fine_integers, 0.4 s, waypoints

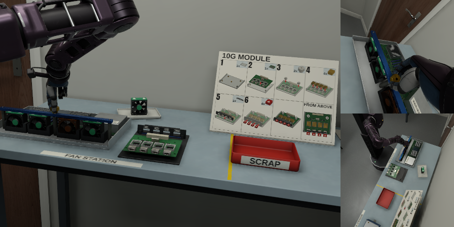R 479 -106 97, -1 -1 -100, 83 56 -1, 18, tips 14 24 104, 19 54 105, 4 55 105, -8 33 51, -18 33 46. Base. Camera -511 -631 447, 94 15 -31, 17 -98 5
47870,-10625,9714,-14732,-27733,136,1788,1414,2410,10381,1943,5382,10465,421,5534,10468,-822,3342,5066,-1770,3316,4561,0,0,0

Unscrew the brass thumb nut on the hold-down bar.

48043,-10644,9816,-9907,-29853,30,301,1431,4964,9296,1786,4155,10055,411,4126,9881,-817,3439,4768,-1784,3433,4369,-3,-4,-4
